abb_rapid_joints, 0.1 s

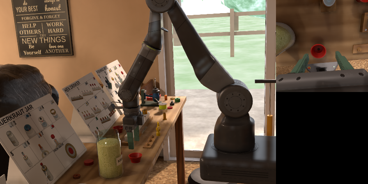R joints -8 40 108 -2 32 7, 454 -15 879, 0 -2 -100, 5 -100 2, 74. Torso joints 492. Base. Camera -12 1274 1409, 31 -92 -23, -95 -30 -7
MoveAbsJ [-8.0,40.1,108.3,-2.2,31.6,7.0], vmax, fine, tool0;
g_MoveTo 74.4;
Set_torso [492.3];
Set_base [0.0,0.0,0.0];

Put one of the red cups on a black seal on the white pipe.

MoveAbsJ [-8.9,42.2,109.0,-0.2,28.4,6.2], vmax, fine, tool0;
Set_base [0.1,0.0,0.0];
